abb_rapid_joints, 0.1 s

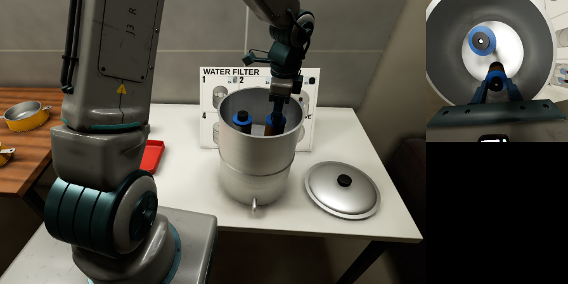R joints 5 27 -31 111 19 47 -131, 464 -232 274, 0 -1 -100, 100 -9 0, 41. Torso joints 577. Base. Camera -96 -194 679, 71 18 -68, 21 -98 -4
MoveAbsJ [4.8,27.5,-31.3,110.8,19.0,46.6,-131.2], vmax, fine, tool0;
g_MoveTo 40.5;
Set_torso [577.5];
Set_base [0.0,0.0,0.0];

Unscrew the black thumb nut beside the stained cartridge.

MoveAbsJ [-1.0,29.2,-38.9,110.8,23.9,48.1,-108.4], vmax, fine, tool0;
Set_base [0.1,0.0,0.0];
